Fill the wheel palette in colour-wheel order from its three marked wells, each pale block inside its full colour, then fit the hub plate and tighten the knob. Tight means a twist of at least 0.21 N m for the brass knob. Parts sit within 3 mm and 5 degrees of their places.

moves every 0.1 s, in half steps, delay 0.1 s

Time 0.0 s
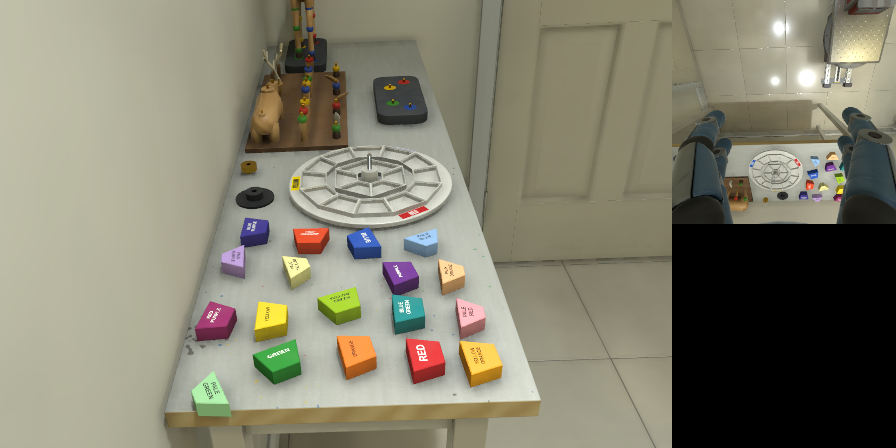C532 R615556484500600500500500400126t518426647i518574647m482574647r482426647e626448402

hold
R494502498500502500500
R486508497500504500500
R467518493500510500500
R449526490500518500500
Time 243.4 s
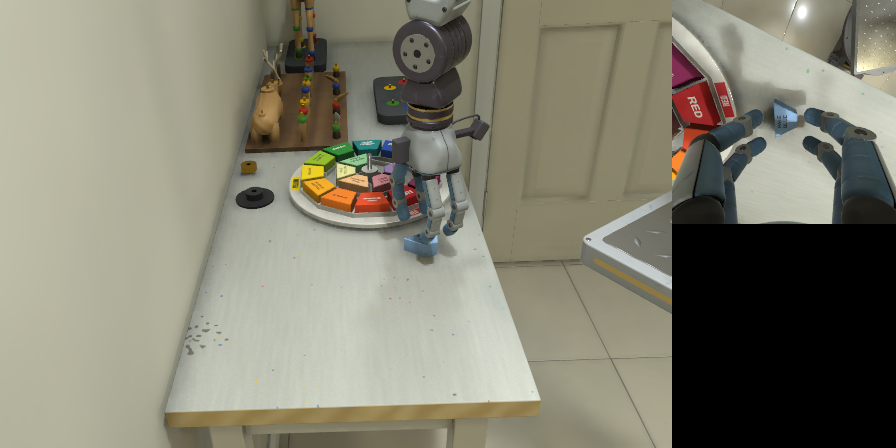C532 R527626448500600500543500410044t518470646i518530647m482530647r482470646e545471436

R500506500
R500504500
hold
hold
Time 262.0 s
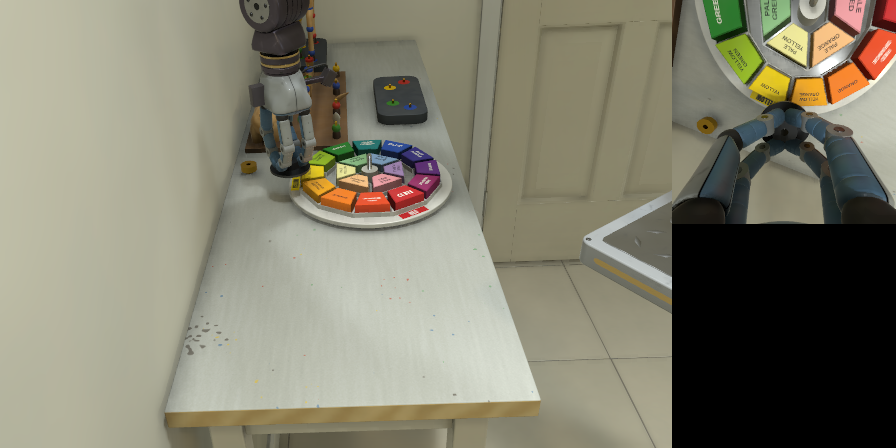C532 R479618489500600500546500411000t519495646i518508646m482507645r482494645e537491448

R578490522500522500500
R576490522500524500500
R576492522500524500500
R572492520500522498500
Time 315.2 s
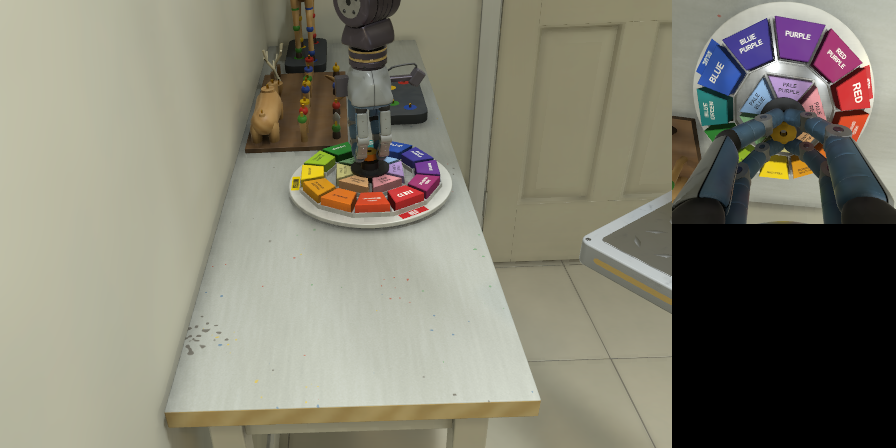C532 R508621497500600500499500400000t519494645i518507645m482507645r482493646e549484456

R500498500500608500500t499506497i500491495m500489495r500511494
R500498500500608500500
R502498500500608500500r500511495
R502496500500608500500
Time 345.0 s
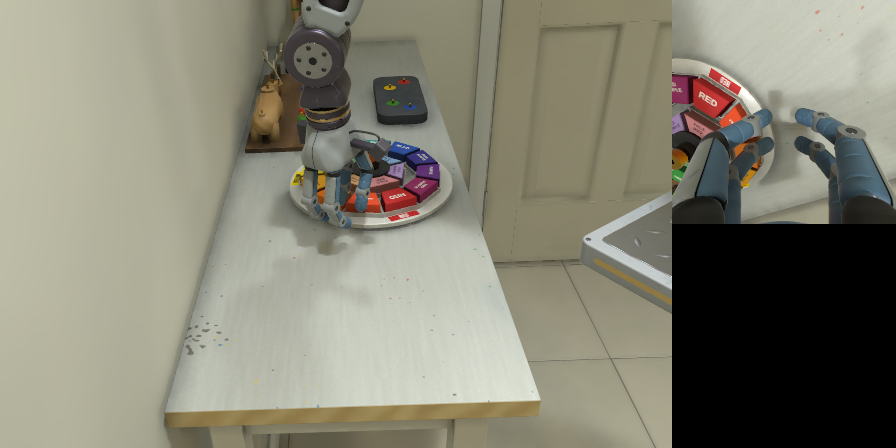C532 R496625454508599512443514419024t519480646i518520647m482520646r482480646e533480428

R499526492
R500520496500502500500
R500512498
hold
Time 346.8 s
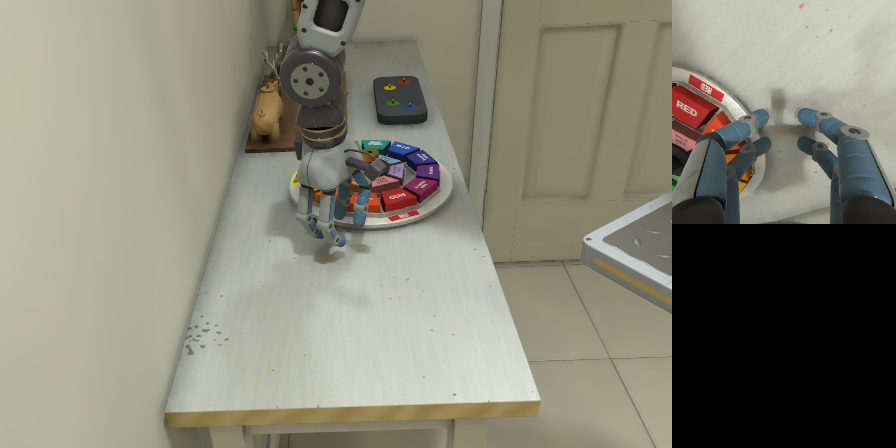C532 R495627452508599512442514420038t519473646i518526647m482527646r482474646e531482427

R488466475t500489500i500512500m500511500r500488500
R483460469t500489500i500512500m500512500r500488500
R481454463t500489500i500512500m500512500r500488500
R479452464t500489500i500512500m500512500r500488500
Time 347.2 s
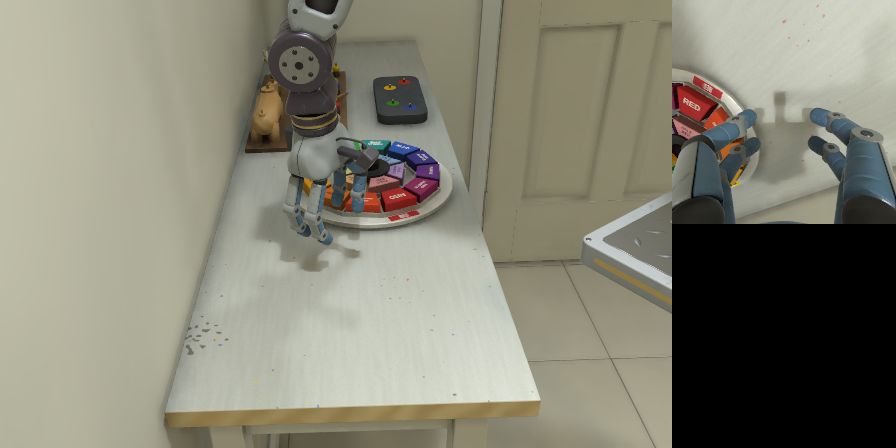C532 R492619445508599512442514420066t519459646i518541647m482540646r482460646e532476421

R477452464t500489500i500512500m500512500r500488500
R475454466t500489500i500511500m500512500r500488500
R477456468t500489500i500511500m500512500r500489500
R482458471t500489500i500511500m500511500r500489500
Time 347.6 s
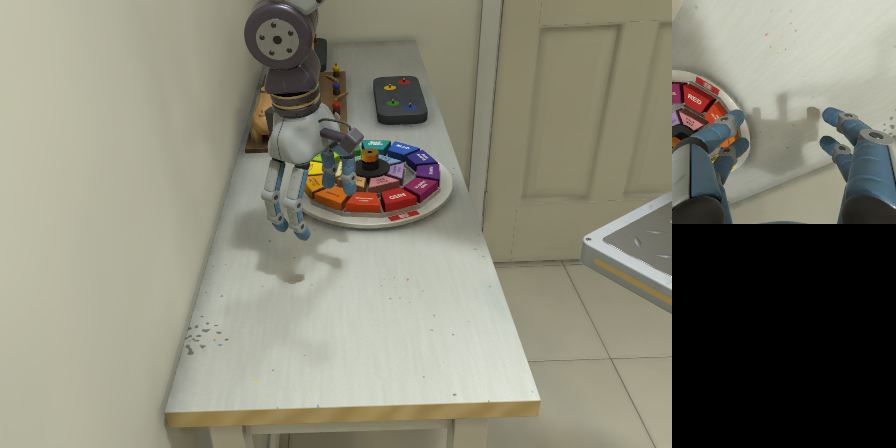C532 R487609438508599512442514420094t519445647i518555647m482555647r482445647e535471415

R486466477t500489500i500512500m500511500r500489500
R488472481t500490500i500512500m500511500r500489500
R491484487t500488500i500511500m500511500r500489500
R495490492t500494501i500508500m500508500r500492500
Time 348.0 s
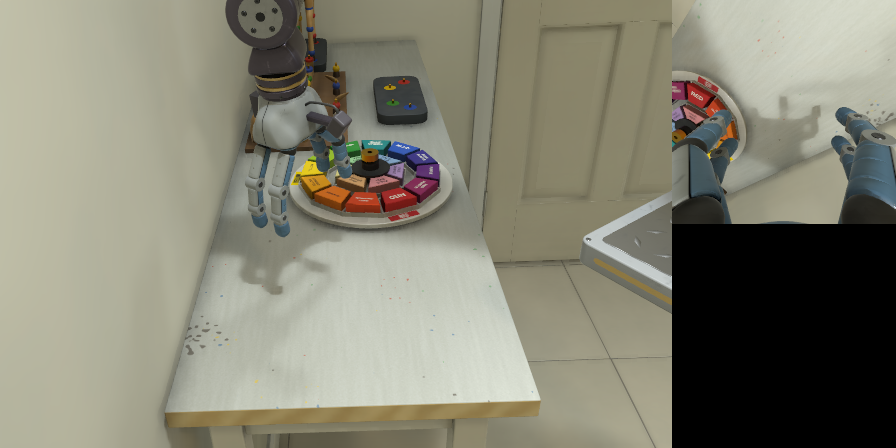C532 R484604434508599512442514420124t519430647i518570647m482570647r482431647e536468411

R498496498t500496500
R498498498i500501500
hold
hold
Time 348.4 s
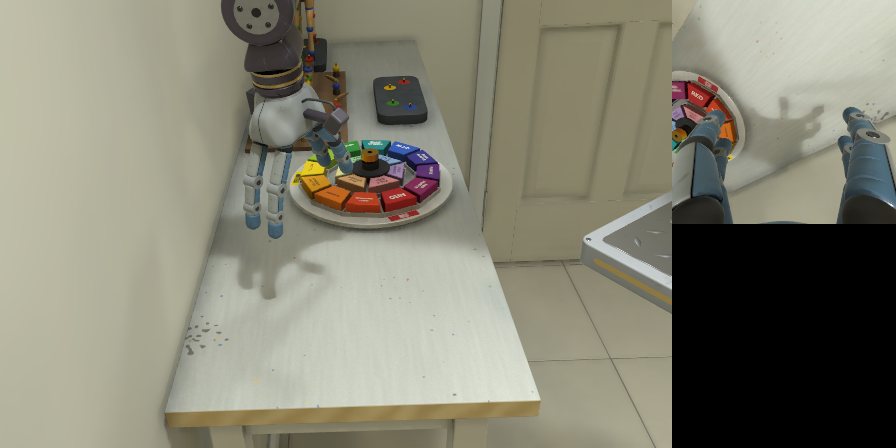C532 R484603434508599512442514420126t519426647i518574647m482574647r482426647e536467411

hold
hold
hold
hold
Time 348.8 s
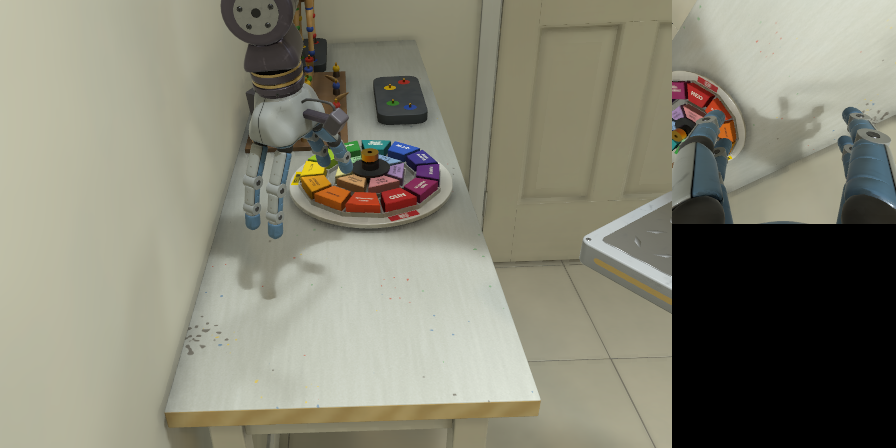C532 R484603434508599512442514420126t519426647i518574647m482574647r482426647e536467411

hold
hold
hold
hold
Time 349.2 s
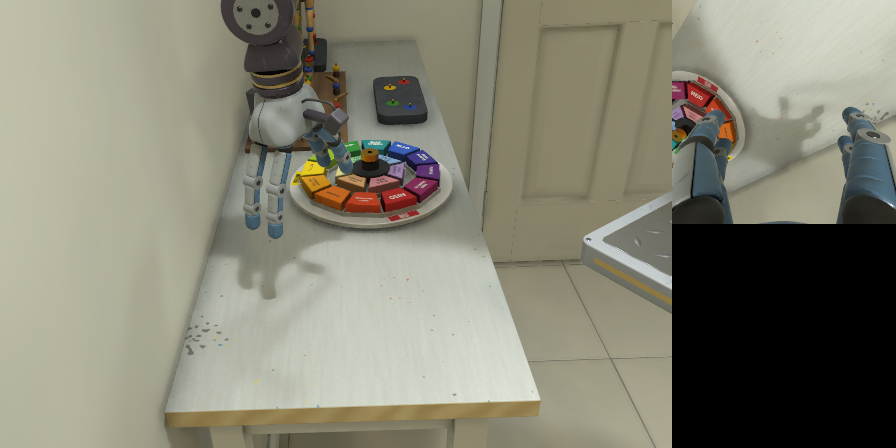C532 R484603434508599512442514420126t519426647i518574647m482574647r482426647e536467411

done
